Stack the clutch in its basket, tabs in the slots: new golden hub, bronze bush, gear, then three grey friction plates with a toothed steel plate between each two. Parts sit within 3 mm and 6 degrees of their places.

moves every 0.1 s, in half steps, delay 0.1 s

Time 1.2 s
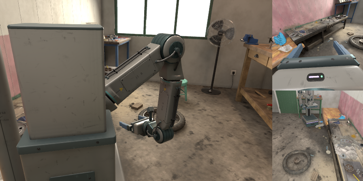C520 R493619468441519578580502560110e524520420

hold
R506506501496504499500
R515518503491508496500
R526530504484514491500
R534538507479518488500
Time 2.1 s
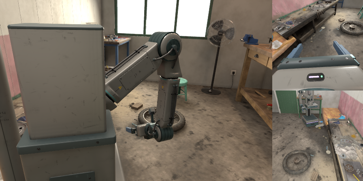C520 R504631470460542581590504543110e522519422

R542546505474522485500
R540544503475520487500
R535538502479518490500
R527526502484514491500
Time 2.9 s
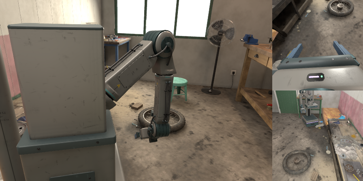C520 R516643471483564575598500522110e517518429

hold
B500500497
B500500491
B500500481
B500500470
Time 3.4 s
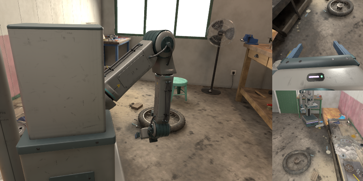C520 R516643471484564575598500521110e517518429

R502500498 B500500460
B500500452
B500500445
B500500438
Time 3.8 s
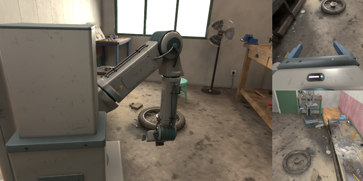C520 R527643463492564576599500510110e524518422

B500500432
B500500426
B500500422
B500500419
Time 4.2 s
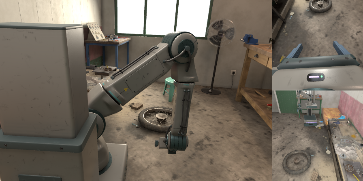C520 R544643448507564576600500491110e532518407

B500500417
B500500416
R502500498500502500500 B500500416
B500500417
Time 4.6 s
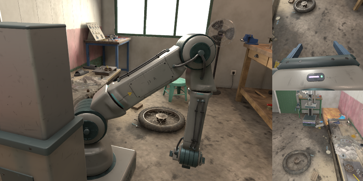C520 R560643425525564572595500467110e539518388

R500500500 B500500420
B500500424
B500500429
B500500434
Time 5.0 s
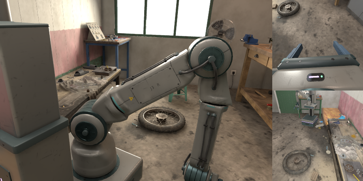C520 R570643399542564564584500445110e541518368

B500500441
B500500449
B500500458
R500500502 B500500467
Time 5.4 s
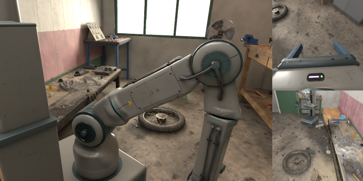C520 R573643378553564556573500431110e540518353

B500500476
R498500502500498500500 B500500485
R498498502
B503500502
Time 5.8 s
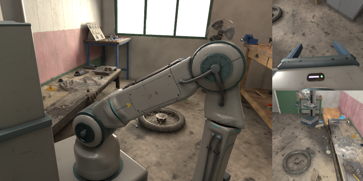C520 R574643369557564552567500426110e538518347

B507500506
B512500510
B516500513
B521500516
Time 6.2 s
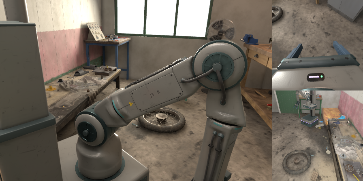C520 R576643372556564552568500427110e540518350

B526500519
B530501522
R500502502 B534501525
B539501527
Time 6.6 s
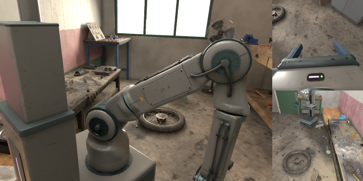C520 R583643386553564555572500431110e549518361

B543501528
B547501532
B550502536
B553502538
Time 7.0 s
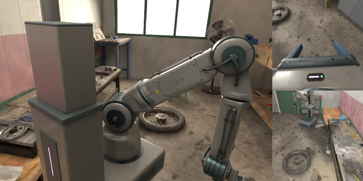C520 R594643409548564560578500437110e562518382

B557502540
B560502540
R500500502 B563503544
B565503547
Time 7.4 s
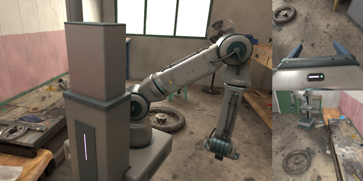C520 R605643442541564565585500447110e576518411

B568503547
B570503548
B572504550
B573504552
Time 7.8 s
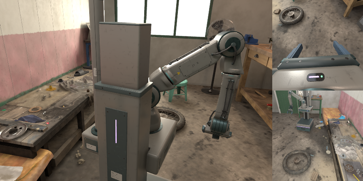C520 R613643483531564570591500459110e589518449

B575504551
B576504551
B576504552
B576504553
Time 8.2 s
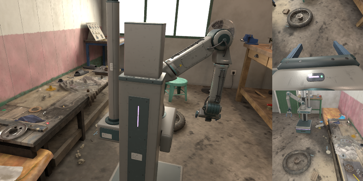C520 R615643530520564574597500474110e597518492

B577504552
B577504553
B576504553
B575504552
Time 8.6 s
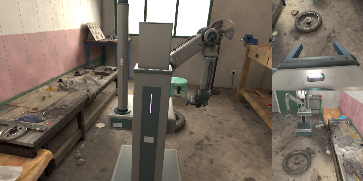C520 R610643577508564576599500490110e598518537

B575504551
B573504550
B571504549
B569504547
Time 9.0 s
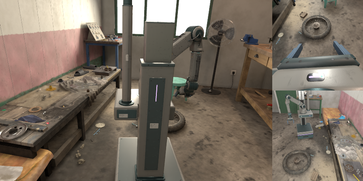C520 R597643622496564576600500506110e592518580

B568504546
B566503544
B563503542
B559503540
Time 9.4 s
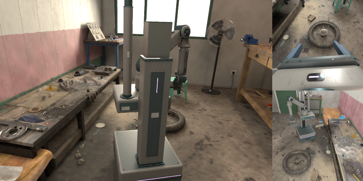C520 R580643661485564575598500520110e580518619

B556503539
B553502534
B550502531
B546502529
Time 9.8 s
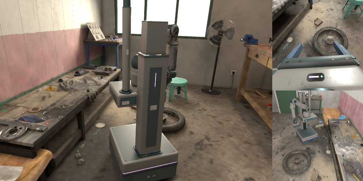C520 R561643691476564572595500532110e567518650

B542502527
B538501523
B534501519
B529501517
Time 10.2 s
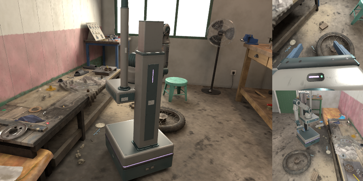C520 R544643712469564570591500540110e554518671

R502498498 B525501514
B520501510
R502500500 B516500507
B511500506
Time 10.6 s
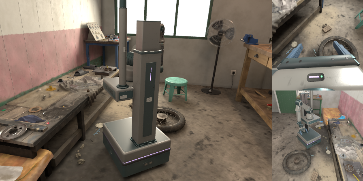C520 R534643724466564568589500545110e545518684

B507500504
hold
hold
hold
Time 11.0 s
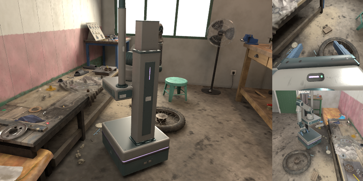C520 R531643727465564568589500546110e543518687

hold
R486492520500498500460 B500500500
R469484542502496502460
R451478563504494501460
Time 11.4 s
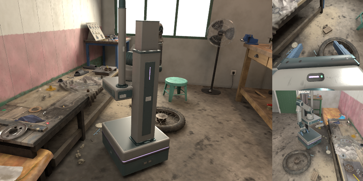C520 R531643729465564568589500546098e542518687

R441474573504494501460
R432470579505494503465
R430470580505494503500
R427470576505494503500
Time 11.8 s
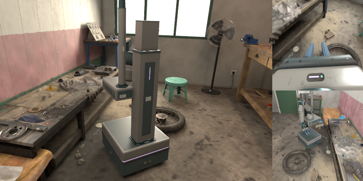C520 R518637743461562568587500550026e533515691

R420470572505494503500
R417470568505494503500
R414470565505496503500
R413470561507498503500e458494512
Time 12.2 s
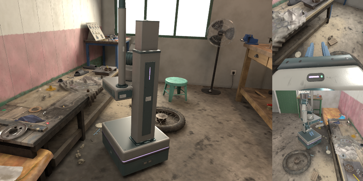C520 R501631759456558568584500554026e523512695

R413472561507498503500
R413474561505500503500
R412474563505500503500
R412474563507502505500
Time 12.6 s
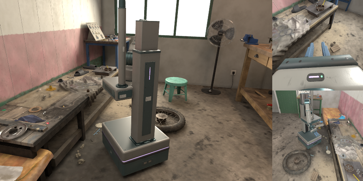C520 R483625772454555570583500555026e513512698

R417476566507504505500
R417478570507504503500
R418480572505504503500
R418482572505504503500e452524523
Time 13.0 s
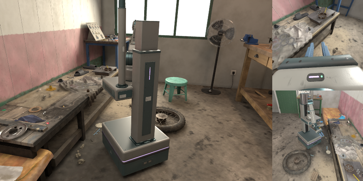C520 R464619786454550573584500554026e502514702

R420482574507506503500e450526522
R422484573507508503500e443530521
R420486574507508503500e439532520
R420486574505508503500
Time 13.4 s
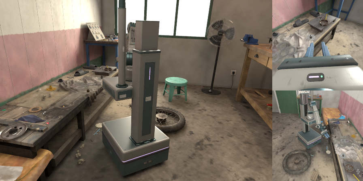C520 R446615802455546577586500550026e491519706

R423488575507508503500e423540515
R423490575506508501500e404546510
R423490575506510501500e392554504
R424488573507510503500e393562500
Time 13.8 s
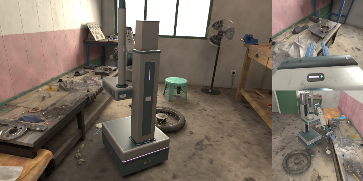C520 R429613818459542581589500545026e475528710

R430492569507510503500e405572499
R441494556506508501500e426568498
R458494540504506501500e451554499
R480494521
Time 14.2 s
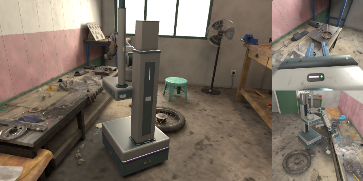C520 R414611831463539585592500540026e456542710

hold
hold
hold
R502502502
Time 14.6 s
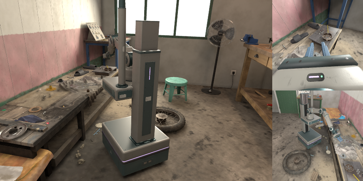C520 R411611834464538585592500539026e453546710

R502508502e498508498
R500518500e498518498
R498530498e498530498
R500540500e500540500
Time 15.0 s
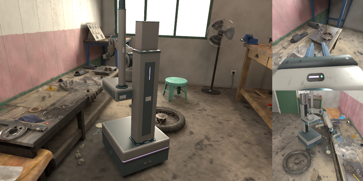C520 R411613834464538585592500539026e453548710

R502550500e498548500
R502554502e498552500
R500548500e500548500
R500544500e500546500
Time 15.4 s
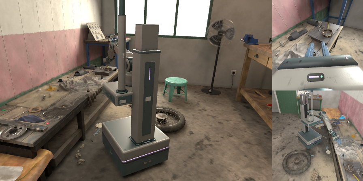C520 R411624834464538585592500539026e452558710

R500544500e500544500
R500542500e500542500
R500538500e500540500
R500540500e500542500
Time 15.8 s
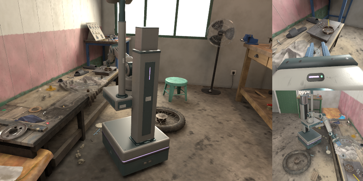C520 R411633834464538585592500539026e452567710

R500542500e500542500
R500544500e500542500
R500538500e500538500
R500536500e500538500
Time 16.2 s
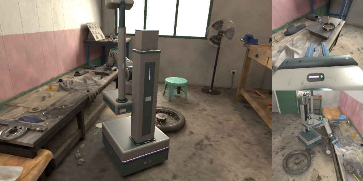C520 R411643834464538585592500539026e452576710

R502536500e502538500
R500540500e502540500
R500536500e502538500
R500526500e502530498
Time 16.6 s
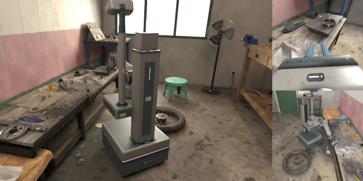C520 R411651834464538585592500539026e453585710

R500512500e502516498
R500502500e500504500
hold
hold
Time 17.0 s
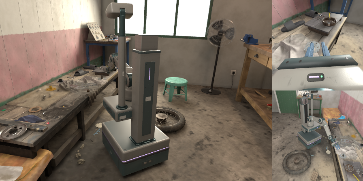C520 R411653834464537585592500539026e453588710

hold
hold
B504500499
B514500498
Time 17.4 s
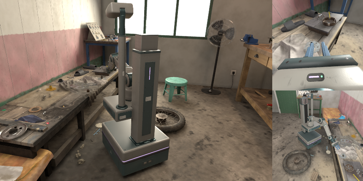C520 R411653834464538585592500539026e453588710

B527500496
B539500493
B549499491
B557499489
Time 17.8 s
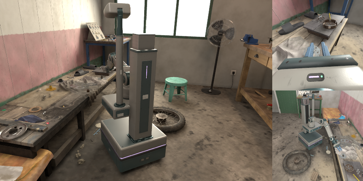C520 R407653846465538586593500538026e449588719

B563499490
B566499491
B566499491
B562499492
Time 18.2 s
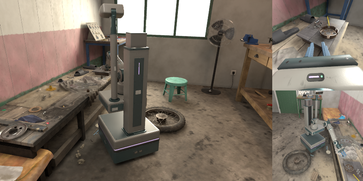C520 R403653873468538587594500535026e440589744

B557500493
B549500494
B539500494
B527500495
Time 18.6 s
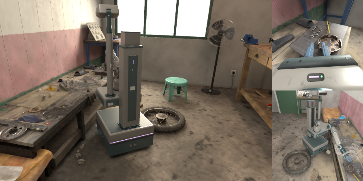C520 R397653896469538587594500533026e432589767

B515500498
hold
hold
hold
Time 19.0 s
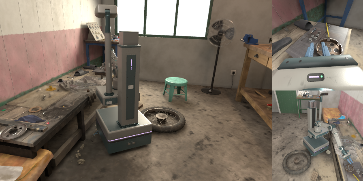C520 R397653901470538588595500532026e430589775

hold
hold
R492510512 B500500500
R486522522e490546509
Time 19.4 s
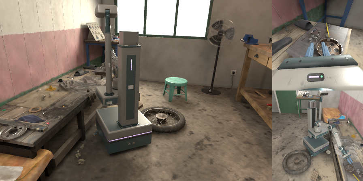C520 R397653901470538588595500532026e430589775

R483534524e484562510
R484536522
R491536516
R496532509e491544504
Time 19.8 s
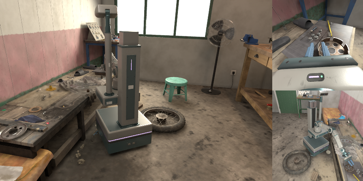C520 R394660906470538588595500532026e429600777

R498518502e487524499
Re493506495
hold
R498500500500500500474
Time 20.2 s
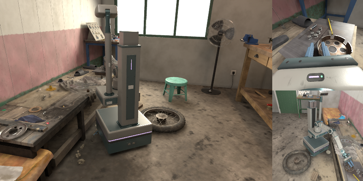C520 R393664907470538588595500532026e427605777

hold
hold
hold
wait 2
R502478489
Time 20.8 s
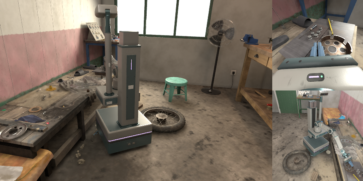C520 R393664907470538588595501532003e427606777

R499456476
R476448450502492500500
R456464426502484498500
R441480413500480498500e466424459
